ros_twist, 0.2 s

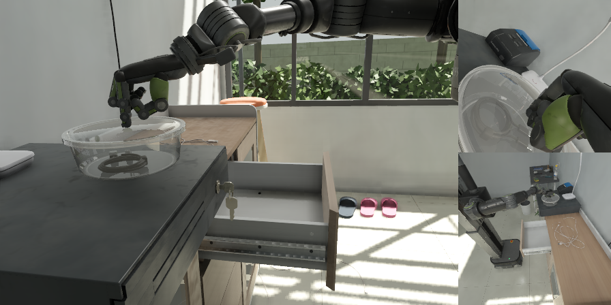R 658 184 306, 31 15 -94, 85 39 34, 0, tips 23 46 75, 21 53 110, 6 50 71, -12 47 64, -27 43 58. Camera 377 673 409, 23 -93 -29, -97 -22 -4

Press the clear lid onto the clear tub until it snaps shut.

twist: {linear: {x: 0.001, y: 0.000, z: -0.010}, angular: {x: 0.00, y: 0.00, z: 0.00}}
gripper: {position: 0.000}
thumb: {thumb_x: 0.000, thumb_y: 0.000, thumb_z: 0.000}
index: {index_x: 0.000, index_y: 0.000, index_z: 0.000}
middle: {middle_x: 0.000, middle_y: 0.000, middle_z: 0.000}
ring: {ring_x: 0.000, ring_y: 0.000, ring_z: 0.000}
little: {little_x: 0.000, little_y: 0.000, little_z: 0.000}
